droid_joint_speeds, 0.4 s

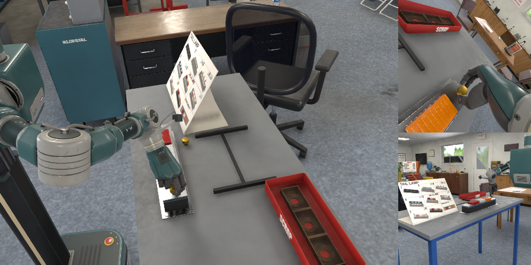R joints 98 45 -118 114 59 -93 135, 508 -212 95, 1 0 -100, 48 -88 1, 26, tips 15 26 124, 24 67 125, 6 67 124, -10 43 56, -22 42 51. Torso joints 726. Base. Camera 548 -892 828, 5 78 -62, 99 -11 -5

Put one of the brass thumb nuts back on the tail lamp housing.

[0.15, 0.64, -0.24, 0.27, -0.62, 1.33, -1.82, 0.60, 0.001, -0.012, 0.002, 0.000, 0.009, 0.000, 0.000, 0.011, 0.001, 0.001, -0.005, 0.018, 0.001, -0.005, 0.015, 0.011, 0.000, 0.000, 0.000]
